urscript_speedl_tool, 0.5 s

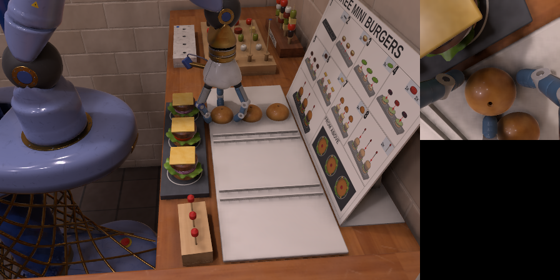R 21 511 706, 0 100 0, 83 0 55, 63, tips 0 -39 147, 35 20 147, -34 20 146. Base. Camera 1435, -1 65 76, 100 2 0

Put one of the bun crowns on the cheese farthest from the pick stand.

speedl(in_tool([0.000, 0.000, 0.000, 0.00, 0.00, 0.00]), a=5)
rq_move(186)
set_thumb([0.000, 0.019, -0.001])
set_index([-0.018, -0.010, -0.003])
set_middle([0.018, -0.010, -0.001])
set_base([0.000, 0.000, 0.000])
